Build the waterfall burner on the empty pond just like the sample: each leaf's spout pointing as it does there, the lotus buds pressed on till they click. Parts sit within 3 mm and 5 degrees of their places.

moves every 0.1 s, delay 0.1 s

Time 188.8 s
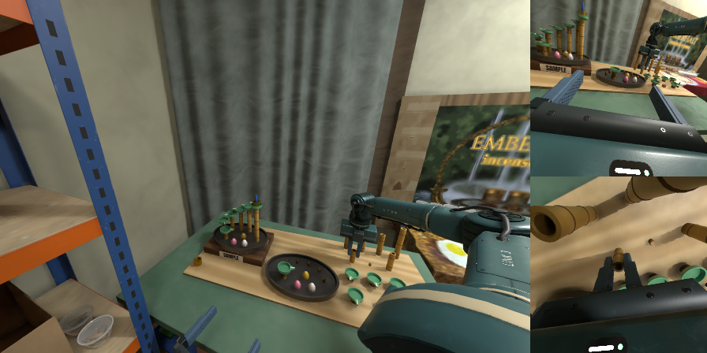C518 R582620386500600500590500457017e601548315 L483602316554493584584499446110e409612210 E462518

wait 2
R499497500
R499493499
R500491499
R500491499
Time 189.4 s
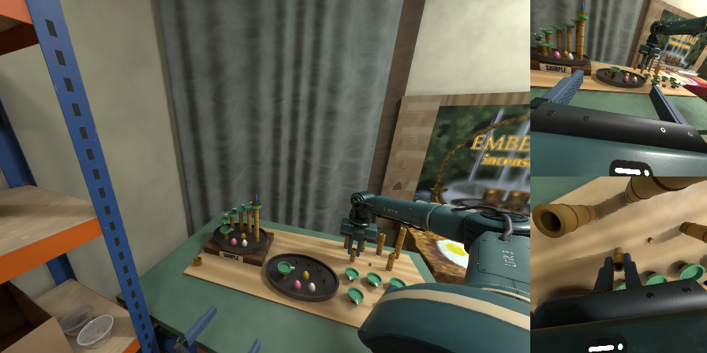C518 R581618385500600500590500457017e602548315 L483602316554493584584499446110e409612209 E462518

R500487500500499500497
R501482500
R501479500
R499478500
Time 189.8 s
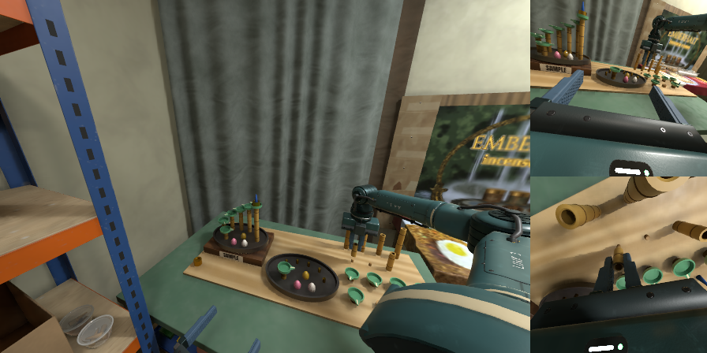C518 R582612385500600501590500457017e603547314 L483602316554493584584499446110e409612209 E462518

R490478499499499500500
R479480497500496500500
R466487494500493500500
R456495492500492500500
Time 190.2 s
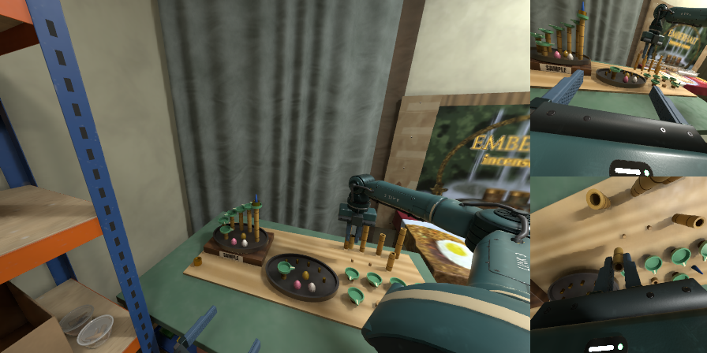C518 R576603384500600501592500461017e602547314 L483602316554493584584499446110e409612209 E462518

R451499492500491500500
R451500491499491500500
R451499492499491501500
R450498493500491501500
